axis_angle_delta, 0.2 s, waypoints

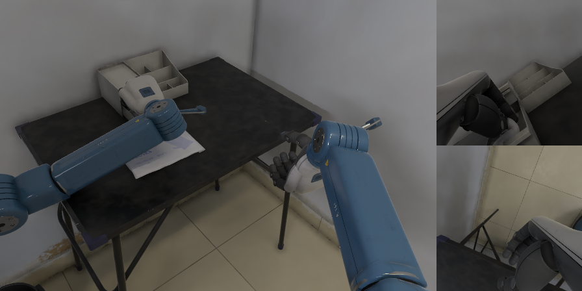R 868 41 71, 32 90 -29, 0 -31 -95, 36, tips 15 24 176, 30 84 178, 6 79 178, -17 82 173, -39 88 155. L 695 494 39, 12 61 -79, -10 -78 -62, 0, tips 3 -64 172, 26 -57 173, 9 -64 89, -14 -62 79, -31 -60 71. Camera 264 -392 683, 49 59 -64, 78 -63 2

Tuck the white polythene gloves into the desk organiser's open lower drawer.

right position: 0.0 0.1 0.0; gripper: 3.6; thumb: 0.0 -0.1 0.0; middle: 0.0 0.0 0.0; ring: 0.0 0.0 0.0; little: 0.0 0.0 0.0
left position: 0.0 0.0 0.0; rotation: 0.15 0.71 -0.69 1.8; gripper: 0.0; thumb: 1.8 -0.4 0.1; index: -0.1 -0.2 0.1; middle: 0.0 0.0 0.0; ring: 0.0 0.0 0.0; little: 0.1 0.0 0.1
